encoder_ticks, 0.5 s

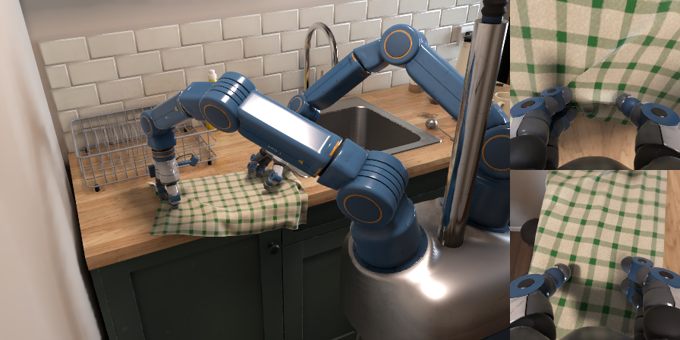R joints -28 59 3 88 27 28 6, 468 221 950, 0 60 -80, 100 -1 0, 63, tips 0 -42 116, 15 40 117, -18 46 118. L joints 34 46 7 65 -27 66 -18, 502 484 937, -8 0 -100, -100 0 8, 50, tips 0 37 116, 15 -36 117, -16 -36 118. Torso joints 192. Camera -603 672 1604, 81 -33 -48, -39 -92 -5
1731,2714,2079,3048,2359,2363,2114,63,0,-42,116,15,40,117,-18,46,118,2429,2570,2125,2787,1739,2797,1847,50,0,37,116,15,-36,117,-16,-36,118,192

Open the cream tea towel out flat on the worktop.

1574,2778,1884,2869,2269,2563,2341,63,0,-43,116,15,42,117,-15,42,118,2429,2573,2125,2783,1739,2800,1847,51,0,37,116,14,-37,118,-16,-37,118,192
